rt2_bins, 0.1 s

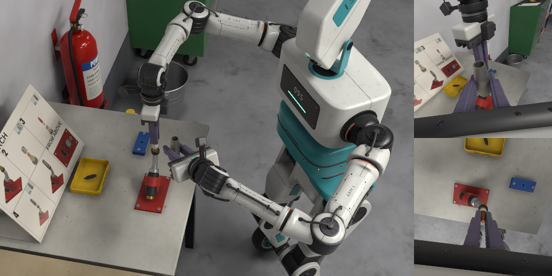R 535 -168 214, 0 0 -100, -52 -85 0, 10. L 523 -47 287, 9 -90 -42, -99 -10 0, 26. Base. Camera 915 984 1516, -30 -61 -73, -91 41 3

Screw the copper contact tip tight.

0 128 128 128 128 128 87 254 128 128 128 128 128 128 255 128 128 128
